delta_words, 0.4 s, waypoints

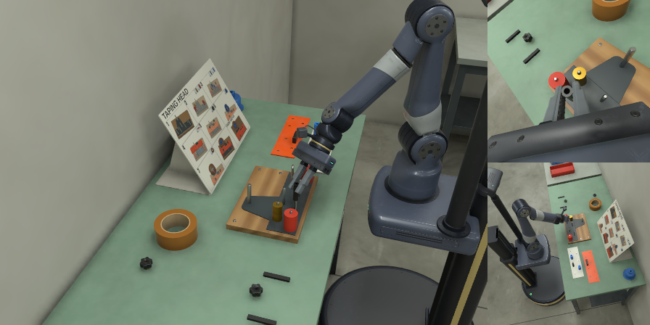R 137 870 1102, -51 72 -46, -67 0 74, 15. Base. Camera 997, -1 58 81, 100 1 0

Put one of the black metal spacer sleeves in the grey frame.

R down 53 away 1 tipright 1 close 15 B500500500
